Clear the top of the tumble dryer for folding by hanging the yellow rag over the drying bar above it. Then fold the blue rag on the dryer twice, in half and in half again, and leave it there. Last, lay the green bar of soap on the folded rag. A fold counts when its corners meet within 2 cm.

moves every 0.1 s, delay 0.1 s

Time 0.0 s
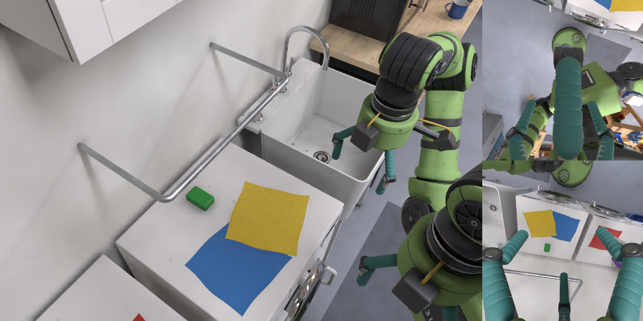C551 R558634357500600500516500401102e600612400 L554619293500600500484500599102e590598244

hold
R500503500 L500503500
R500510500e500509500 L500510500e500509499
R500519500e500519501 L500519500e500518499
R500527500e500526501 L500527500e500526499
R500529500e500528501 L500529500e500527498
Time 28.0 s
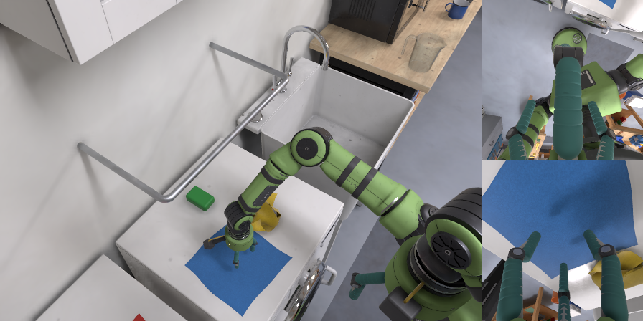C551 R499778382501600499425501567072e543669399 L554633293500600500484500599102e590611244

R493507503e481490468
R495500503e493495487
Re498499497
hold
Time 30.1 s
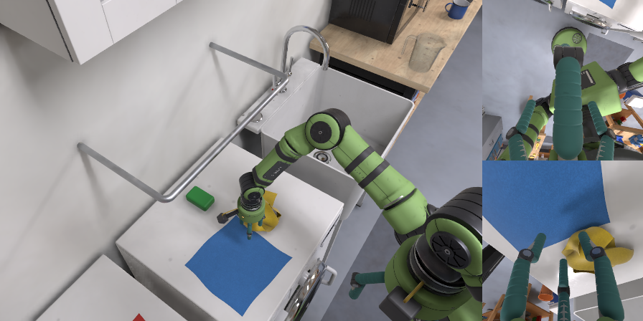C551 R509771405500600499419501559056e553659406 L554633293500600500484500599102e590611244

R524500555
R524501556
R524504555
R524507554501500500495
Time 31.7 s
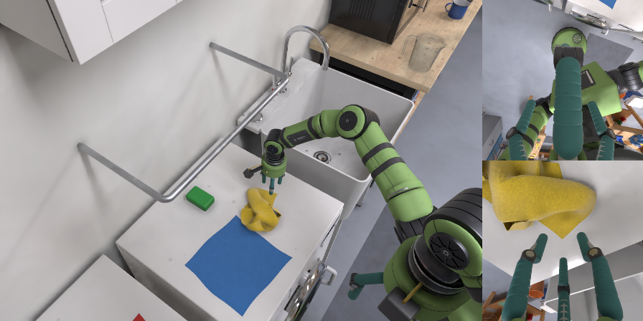C551 R528774447500600500419500558051e575673422 L554633293500600500484500599102e590611244

Re511511505
Re513515506
hold
Re508509503
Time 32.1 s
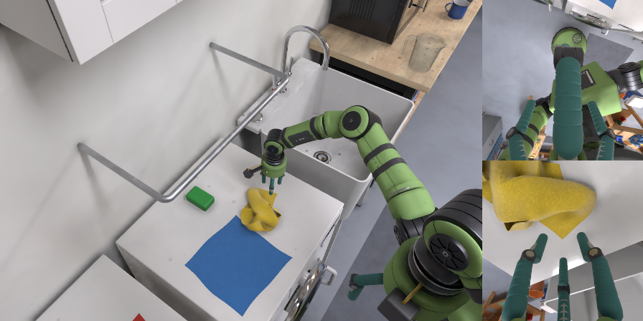C551 R528774447500600500419500558051e578675423 L554633293500600500484500599102e590611244

hold
Re508510503
hold
hold
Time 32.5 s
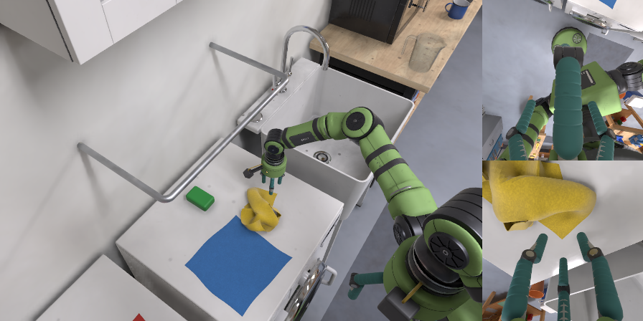C551 R528774447500600500419500558051e581678424 L554633293500600500484500599102e590611244

Re504507502
hold
hold
hold
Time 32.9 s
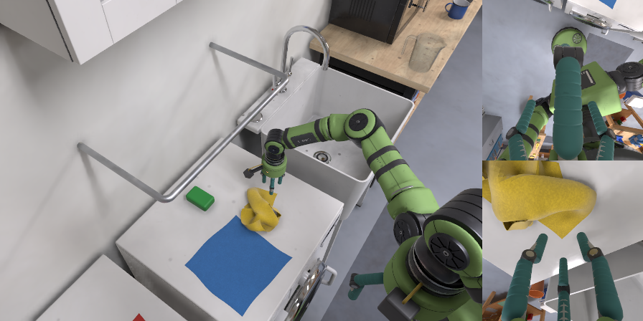C551 R528774447500600500419500558051e583680424 L554633293500600500484500599102e590612245

hold
R499500500
hold
hold
Re503504501 Le500499500
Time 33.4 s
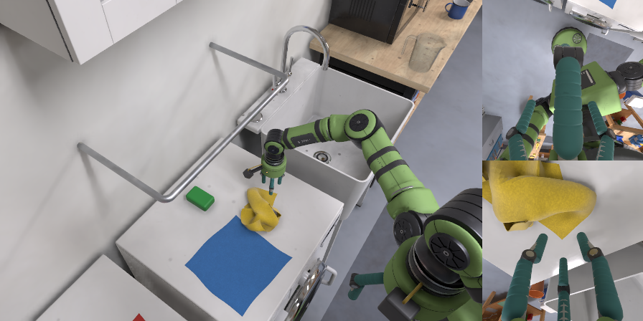C551 R528774447500600500419500558051e583681424 L554633293500600500484500599102e590612245

hold
hold
hold
Re503505501 Le500500499
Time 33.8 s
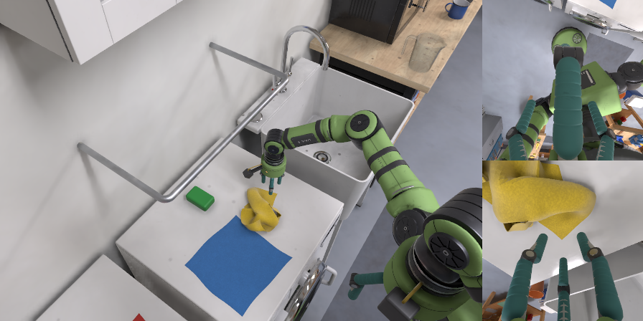C551 R528774447500600500419500558051e583682424 L554633293500600500484500599102e590612245

hold
hold
hold
R500500500
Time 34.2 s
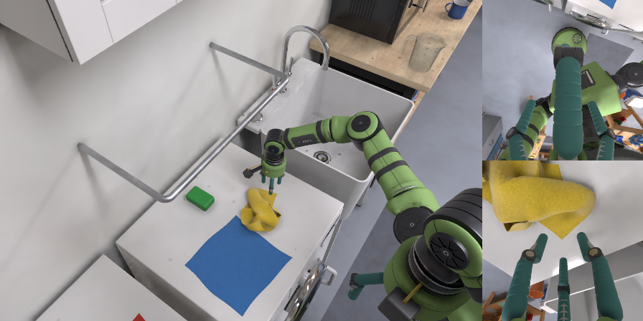C551 R528774447500600500419500558051e584683425 L554633293500600500484500599102e590611244

Re502504500 Le501500500
hold
R499499500
hold
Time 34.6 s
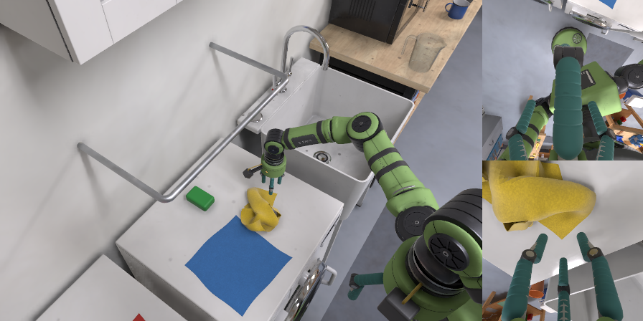C551 R528774447500600500419500558051e585684425 L554633293500600500484500599102e590611244

Re503504500 Le501500500
hold
hold
Re502504500
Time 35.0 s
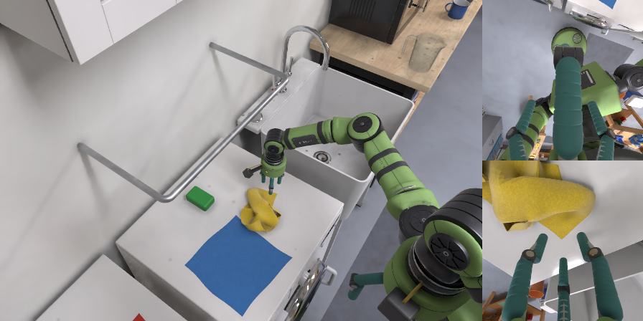C551 R528774447500600500419500559051e585685425 L554633293500600500484500599102e590611245

hold
hold
hold
hold
R501514500 Le506498503
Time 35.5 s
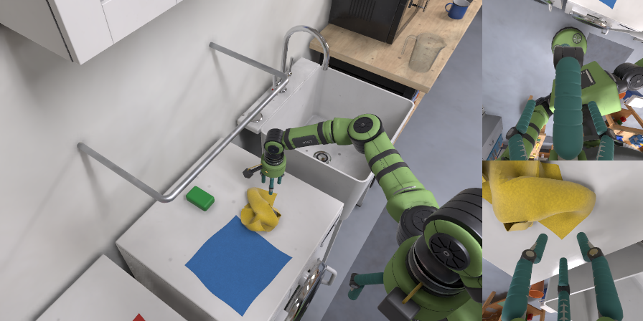C551 R528774447500600500419500559051e586686425 L554633293500600500484500599102e590612245

R501528500
R501538499
R500535500501500500500
R500528500
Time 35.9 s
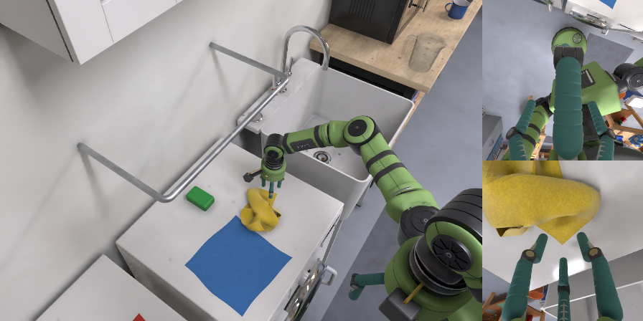C551 R528782447500600499419501559051e582687424 L554633293500600500484500599102e592612246

R500521500
R501512500
hold
R501503500500500500490
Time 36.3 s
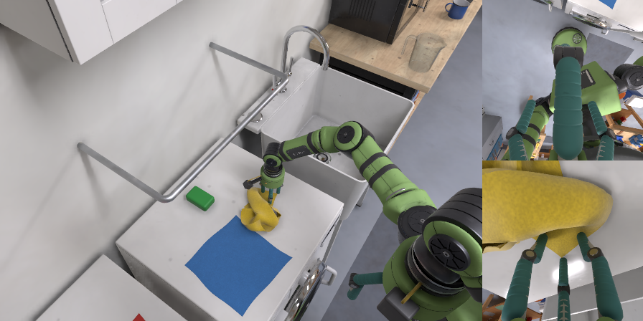C551 R528790447500600500419500559051e577690423 L554633293500600500484500599102e592612246

R500502500
hold
R500502500500500500497
hold
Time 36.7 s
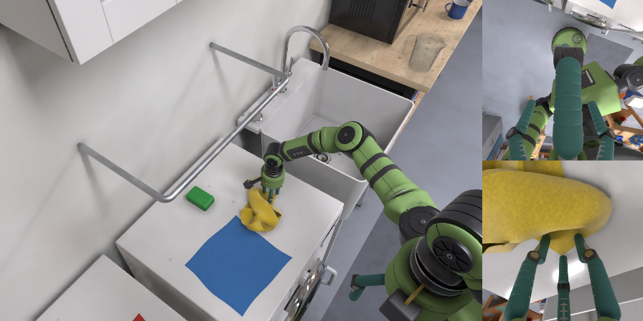C551 R528790447500600500419500559042e577690423 L554633292500600500484500599102e592612246

hold
hold
R500503501500499499490
R500502501
